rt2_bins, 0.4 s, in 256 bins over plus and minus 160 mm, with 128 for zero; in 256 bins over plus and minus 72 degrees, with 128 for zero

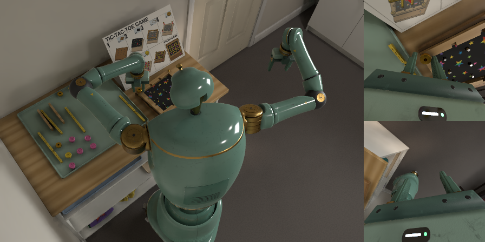R 405 -509 204, 0 0 -100, -17 -99 0, 75. L 514 173 63, 0 0 -100, -18 -98 -1, 36. Base. Camera -499 257 1386, 50 -17 -85, -23 -97 5

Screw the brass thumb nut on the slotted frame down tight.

0 128 128 128 128 128 128 81 128 128 128 127 128 176 171 128 128 128
